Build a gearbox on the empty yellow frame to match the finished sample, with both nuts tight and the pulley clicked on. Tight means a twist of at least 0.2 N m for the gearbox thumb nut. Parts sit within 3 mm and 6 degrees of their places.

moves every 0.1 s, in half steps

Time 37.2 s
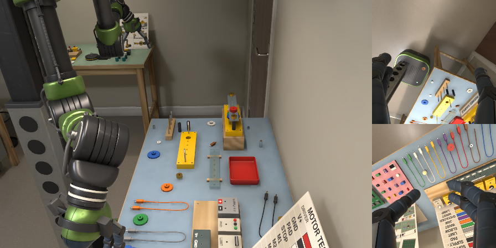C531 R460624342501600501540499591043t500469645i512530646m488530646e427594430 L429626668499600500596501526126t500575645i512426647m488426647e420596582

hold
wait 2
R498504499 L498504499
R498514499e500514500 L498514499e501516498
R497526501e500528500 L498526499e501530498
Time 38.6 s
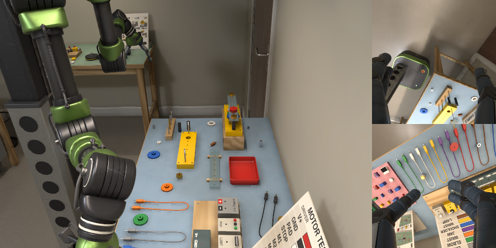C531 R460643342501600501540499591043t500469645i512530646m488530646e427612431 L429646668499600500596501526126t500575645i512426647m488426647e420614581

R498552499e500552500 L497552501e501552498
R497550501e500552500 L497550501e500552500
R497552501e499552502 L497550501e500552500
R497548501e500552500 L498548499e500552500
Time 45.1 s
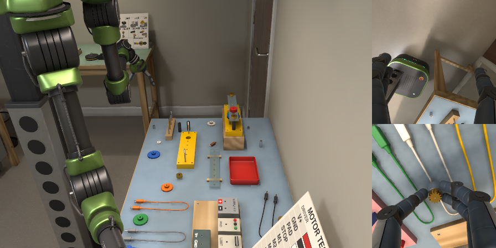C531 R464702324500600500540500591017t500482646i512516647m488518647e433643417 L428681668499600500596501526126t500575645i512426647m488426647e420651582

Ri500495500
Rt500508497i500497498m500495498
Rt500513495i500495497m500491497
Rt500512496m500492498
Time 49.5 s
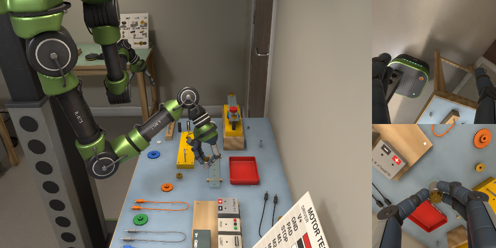C531 R512673483500600499421500562013t500485645i512513646m488517647e427651460 L428682669499600500596501526126t500575645i512426647m488426647e420651582

R476500618502474501500
R475498616503474499500
R472498617503474499500
R472498617502474501500
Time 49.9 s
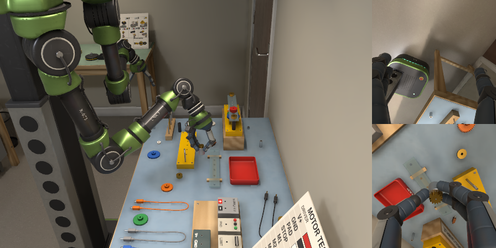C531 R508673504500600500413501549013t500485645i512513646m488517647e429651465 L428682669499600500596501526126t500575645i512426647m488426647e420651582

R471500619502474501500
R471500619502474501500
R470500620502476501500
R470500622502476501500
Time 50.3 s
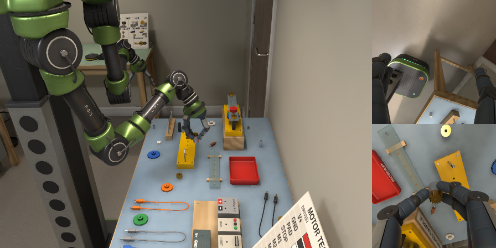C531 R504673525500600500406500535013t500485645i512512646m488517647e432649473 L428682669499600500596501526126t500575645i512426647m488426647e420651582

R471498625502474501500
R472496626503474499500
R473498624503474499500
R473502619503474499500
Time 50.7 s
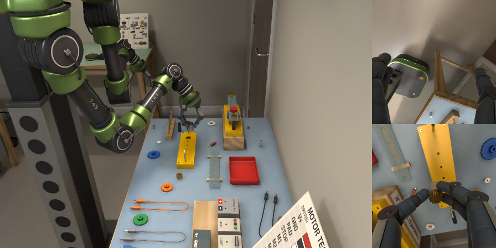C531 R499673548500600500402500520013t500485645i512512646m488517647e435645484 L428682669499600500596501526126t500575645i512426647m488426647e420651582

R473520609502476501500
R477546591502480501500
R483570563502486501500
R492580532
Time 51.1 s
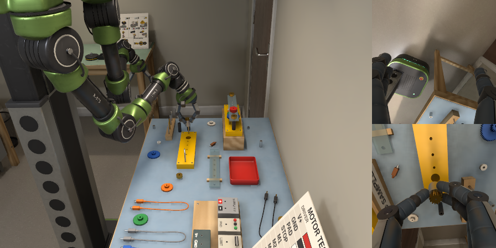C531 R495680565499600500400499507013t500485645i512512646m488517647e436641493 L428682669499600500596501526126t500575645i512426647m488426647e420651582

R497574512
R497560501i500492497m500484493
R496538498
R497518497501500498500
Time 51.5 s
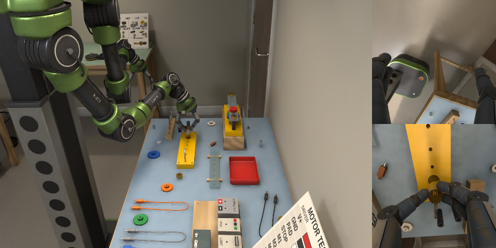C531 R495691566499600500400499506013t500485645i512512646m488517646e435641492 L428681669499600500596501526126t500575645i512426647m488426647e420651582

hold
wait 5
R497498497
hold
hold
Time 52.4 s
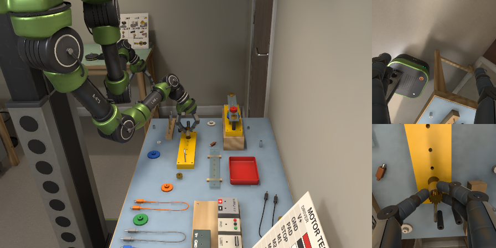C531 R495692566500600500400500506013t500484645i512512646m488517646e435642492 L428682669499600500596501526126t500575645i512426647m488426647e420651582

R499500497
hold
hold
R500504496502500501500
R501510492503500503500
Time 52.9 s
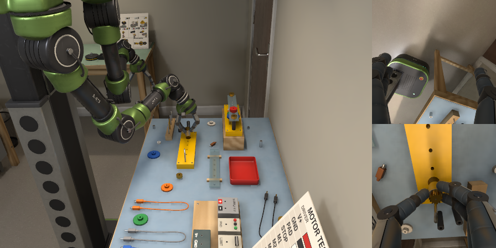C531 R495693566500600500400500506013t500484645i512512646m488517646e435642492 L428682669499600500596501526126t500575645i512426647m488426647e420651582

R502514490505500504500
R502512490505500504500
hold
R500502496
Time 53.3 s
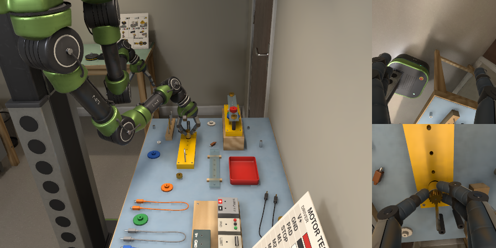C531 R496695565497600503400497506013t500484645i512512646m488517646e435643490 L428682669499600500596501526126t500575645i512426647m488426647e420651582

hold
hold
R498500499
R500502500
R500504500
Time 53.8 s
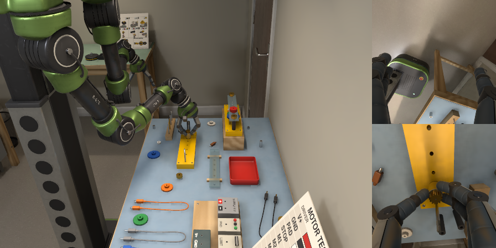C531 R496695565497600503400497506013t500484645i512512646m488517646e435643490 L428682669499600500596501526126t500575645i512426647m488426647e420651582

R498506499
R498508499
R498510499
R498510499
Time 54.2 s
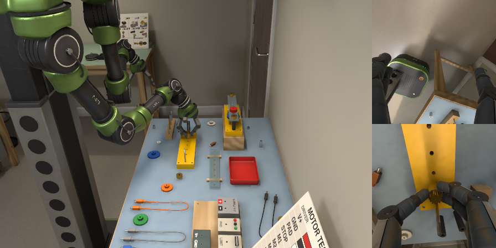C531 R496697565497600503400497506013t500485645i512512646m488517646e435642490 L428682669499600500596501526126t500575645i512426647m488426647e420651582

R498510499
R496508498
R496508498
R496508498
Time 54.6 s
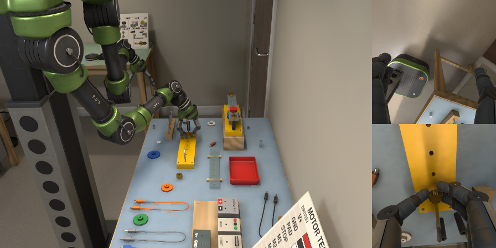C531 R496699565497600503400497506013t500485645i512512646m488517646e435642490 L428682669499600500596501526126t500575645i512426647m488426647e420651582

hold
hold
hold
R499498497t500509496i500495498m500488495
Rt500503499i500498500m500496499
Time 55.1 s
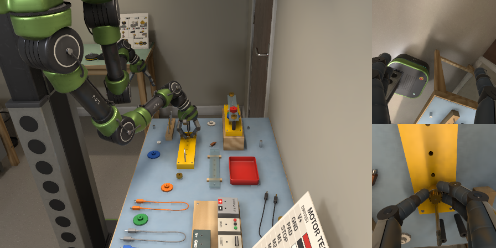C531 R496700565497600503400497506013t500484645i512512646m488517646e435643490 L428682669499600500596501526126t500575645i512426647m488426647e420651582

Rt500499500i500501500m500501500
Rt500498500i500502500m500502500
Rt500497500i500503500m500503500
Rt500496500i500504500m500504500
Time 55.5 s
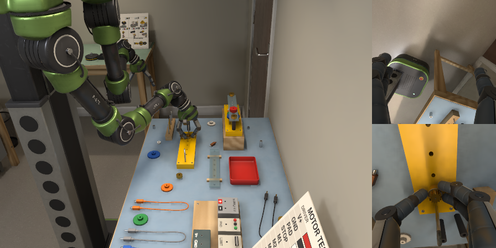C531 R496700565497600503400497506019t500481645i512515646m488520647e435643490 L428682669499600500596501526126t500575645i512426647m488426647e420651582

Rt500493500i500509500m500507500
Ri500509500m500504500
hold
hold
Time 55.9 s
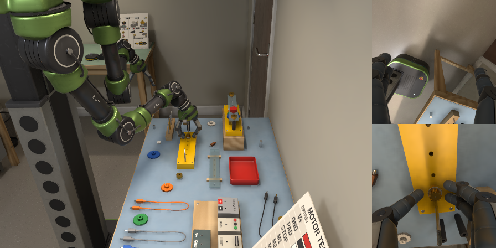C531 R496699565497600503400497506032t500475645i512524646m488524647e435643490 L428682669499600500596501526126t500575645i512426647m488426647e420651582

Ri500501501
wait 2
R498484499
R498466499
R499440497
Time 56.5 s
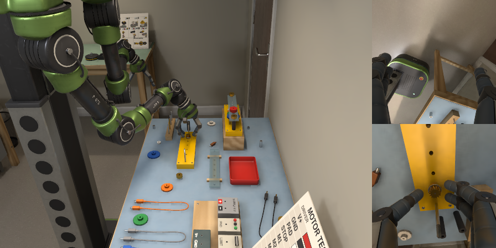C531 R496696565497600503400497506033t500474645i512524647m488524647e435643490 L428682669499600500596501526126t500575645i512426647m488426647e420651582

R497422497498500499500
R489412500
R477416507499500497500
R456438520
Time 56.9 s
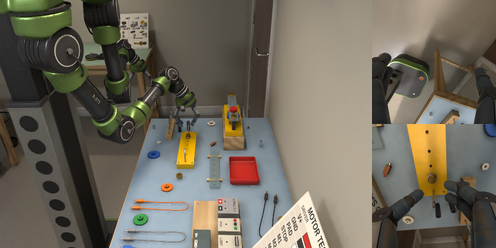C531 R494682565498600503400498506033t500474645i512524647m488524647e435642491 L428682669499600500596501526126t500575645i512426647m488426647e420651582

R434462530498500499500
R420484537496500498500
R416494537
R422500533
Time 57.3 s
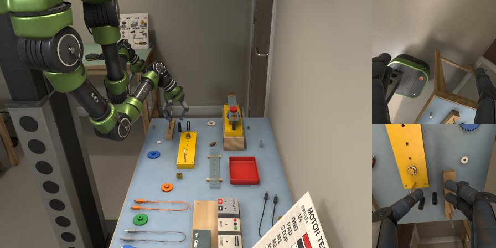C531 R480679572499600501400499506033t500474645i512524647m488524647e431642494 L428682669499600500596501526126t500575645i512426647m488426647e420651582

R433500527
R449500521498500499500
R464500517
R481500509
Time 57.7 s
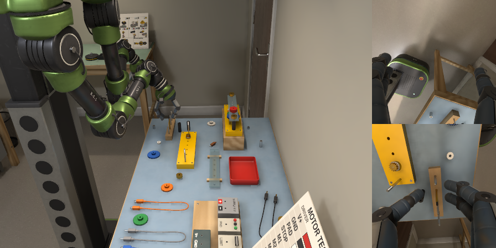C531 R472679576500600500400500506033t500474645i512524647m488524647e428641496 L428681669499600500596501526126t500575645i512426647m488426647e420651582

R489500504
hold
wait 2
Rt500497501i500503501m500503501
Rt500486504i500515503m500514503
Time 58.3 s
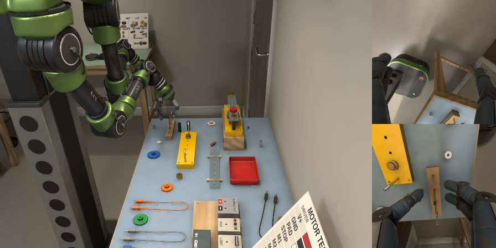C531 R471679576500600500400500506033t500474645i512524647m488525647e428641497 L428682669499600500596501526126t500575645i512426647m488426647e420651582

Rt500469504i500527503m500529504
Rt500460501i500541500m500542500
Rt500464497i500537497
Rm500523496
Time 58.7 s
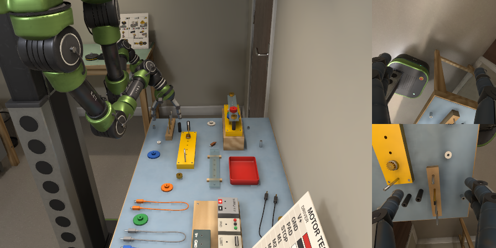C531 R471679576500600500400500506112t500435649i512563650m488564650e428641497 L428682669499600500596501526126t500575645i512426647m488426647e420651582

Rt500490497
Rm500505498
Rt500499499
R499500497t500508499i500492499m500492499
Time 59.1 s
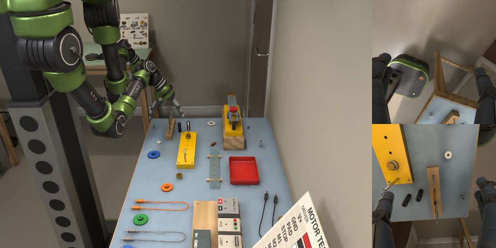C531 R471679576500600500400500506126t500425646i512573647m488573647e428641497 L428682669499600500596501526126t500575645i512426647m488426647e420651582

R499504497t500512500i500488500m500489500
R500508496t500511500m500489500
R499514493t500511500i500490500m500489500
R499516493t500511500i500490500m500489500
